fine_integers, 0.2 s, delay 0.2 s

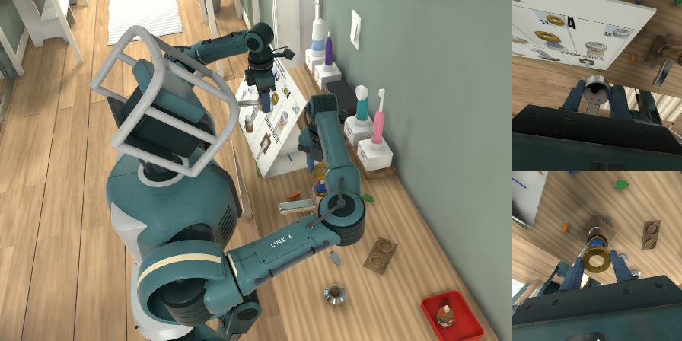R 393 144 200, 0 0 -100, 80 -59 0, 48. L 288 388 263, -1 0 -100, 6 -100 0, 44. Base. Camera 163 -657 1062, 5 70 -71, 98 -16 -9
39301,14368,20035,-28044,-14159,46,4777,28790,38846,26343,-31367,-893,95,4406,0,0,0

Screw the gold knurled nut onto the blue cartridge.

39274,14418,19144,-28038,-14146,5,3783,28782,38839,26376,-31370,-895,97,3414,-19,-7,0
